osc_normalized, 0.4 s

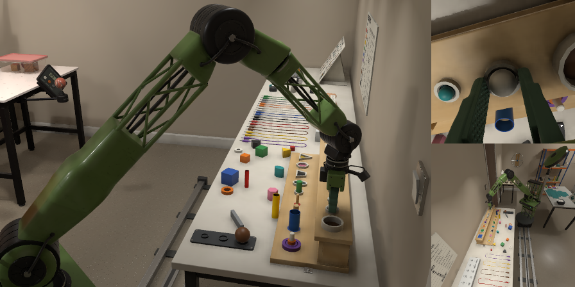R 860 -273 120, 0 0 -100, -79 -62 0, 33. Base. Camera -154 -983 826, 58 72 -38, 78 -63 0

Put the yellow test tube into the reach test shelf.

[-0.002, -0.001, 0.052, 0.000, 0.000, 0.000, 0.29, 0.000, 0.000, 0.000]
